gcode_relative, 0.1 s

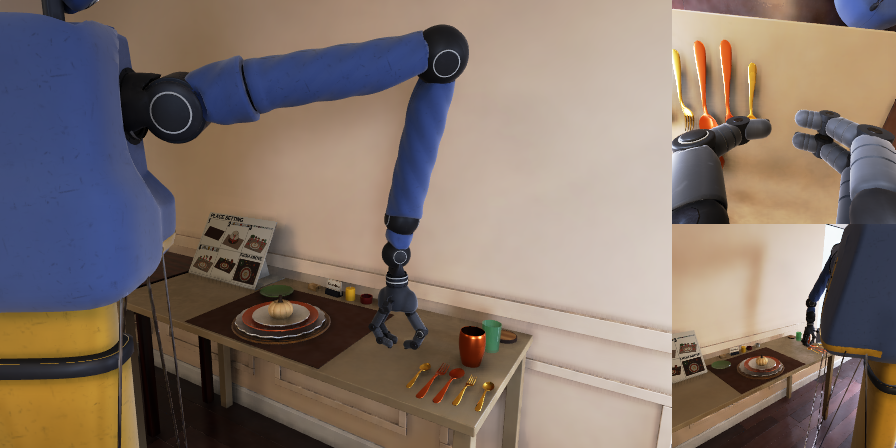R 224 -755 73, -1 -5 -100, 56 83 -5, 26, tips 0 -27 158, 15 22 160, -15 21 160. Base. Camera -981 -546 676, 98 -3 -21, -3 -100 0

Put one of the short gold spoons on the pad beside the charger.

G91 G1 X-10.7 Y-11.6 Z-3.0 A-0.5 B0.5 C-0.3 S23.1
M100 (thumb) 0.0 2.0 0.1
